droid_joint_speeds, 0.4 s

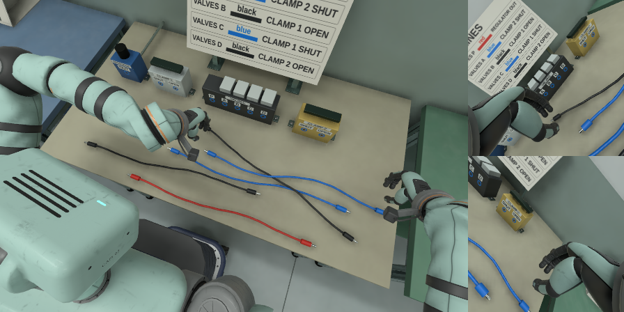R joints 114 124 -89 103 124 -73 25, 466 -523 142, 0 1 -100, 100 -1 0, 20, tips 13 24 104, 20 56 105, 5 56 105. L joints 130 43 -79 115 110 -101 125, 467 -36 133, 0 0 -100, -99 14 0, 20, tips 13 -24 104, 20 -56 105, 5 -56 105. Torso joints 130. Base. Camera 228 -218 687, 35 12 -93, 33 -94 0

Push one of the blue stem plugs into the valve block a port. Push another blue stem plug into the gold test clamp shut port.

[-0.12, 0.00, -0.38, -0.30, 0.07, 0.46, -0.65, 0.69, -0.003, -0.008, 0.003, 0.000, 0.004, 0.003, 0.000, 0.004, 0.003, -0.16, -0.17, -0.11, 0.02, -0.30, 0.11, 0.04, 0.69, -0.003, 0.008, 0.003, 0.000, -0.005, 0.001, 0.000, -0.004, 0.003, -0.001, 0.000, 0.000, 0.000]
